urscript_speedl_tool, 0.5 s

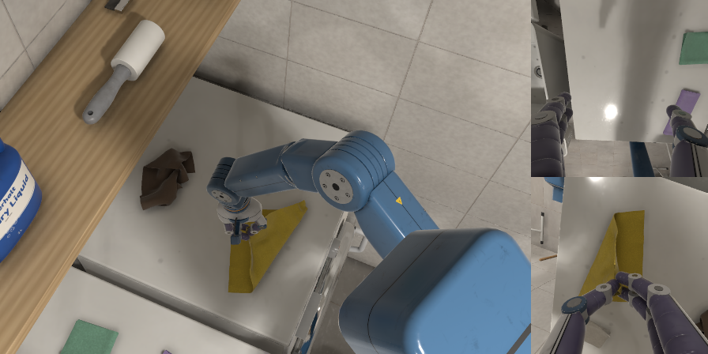R -13 1218 573, 14 99 2, -99 14 2, 0, tips 0 -8 146, 12 3 147, -12 3 148. L -349 1091 54, 0 100 0, 39 0 92, 126, tips 0 75 145, 12 -74 147, -12 -74 147. Camera 1320, 2 86 51, 100 -2 0

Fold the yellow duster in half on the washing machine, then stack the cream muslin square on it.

speedl(in_tool([0.010, 0.080, -0.014, 0.21, -0.05, -0.34]), a=5) # right
rq_move(254) # right
set_thumb([0.000, 0.000, 0.000]) # right
set_index([0.000, 0.000, 0.000]) # right
set_middle([0.000, 0.000, 0.000]) # right
speedl(in_tool([0.000, 0.000, 0.000, 0.00, 0.00, 0.00]), a=5) # left
rq_move(0) # left
set_thumb([0.000, 0.000, 0.000]) # left
set_index([0.000, 0.000, 0.000]) # left
set_middle([0.000, 0.000, 0.000]) # left
